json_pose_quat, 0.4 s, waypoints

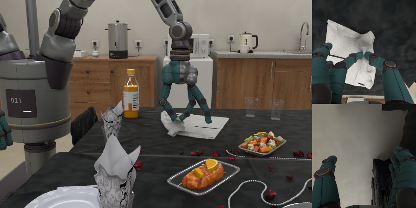R 742 126 48, 0 0 -100, 0 100 0, 202, tips 0 -119 232, 37 116 235, 0 116 235, -37 116 235. L 318 773 30, 0 -2 -100, 8 -100 2, 0, tips 0 15 232, 37 -124 232, 0 -12 236, -37 -138 227. Camera 1581 775 364, -97 -7 -22, -8 100 0
{"right": {"position": [0.742, 0.126, 0.048], "rotation": [0.001, 0.000, -1.000, 0.001], "gripper": 0.202, "thumb": [0.000, -0.119, 0.232], "index": [0.037, 0.116, 0.235], "middle": [0.000, 0.116, 0.235], "ring": [-0.037, 0.116, 0.235]}, "left": {"position": [0.318, 0.773, 0.030], "rotation": [0.008, 0.999, 0.038, 0.000], "gripper": 0.000, "thumb": [0.000, 0.015, 0.232], "index": [0.037, -0.124, 0.232], "middle": [0.000, -0.012, 0.236], "ring": [-0.037, -0.138, 0.227]}}

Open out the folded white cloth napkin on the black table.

{"right": {"position": [0.742, 0.125, 0.048], "rotation": [0.001, 0.000, -1.000, 0.000]}, "left": {"position": [0.329, 0.666, 0.027], "rotation": [0.007, 0.996, -0.090, -0.004], "thumb": [0.000, -0.015, 0.217], "index": [0.037, -0.125, 0.232], "middle": [0.000, 0.035, 0.208], "ring": [-0.037, -0.142, 0.224]}}
